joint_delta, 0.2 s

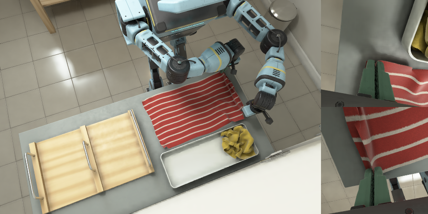R joints 120 -14 -94 87 -86 85 -78, 350 164 37, 1 0 -100, -1 -100 0, 3. L joints 116 22 -92 64 91 -89 42, 628 168 35, -1 0 -100, 0 -100 0, 3. Torso joints 410. Base. Camera 828 -433 1205, -32 16 -94, 35 93 4

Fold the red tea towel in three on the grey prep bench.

R499500501501503500500499 L500498500495497503497499 B500500500
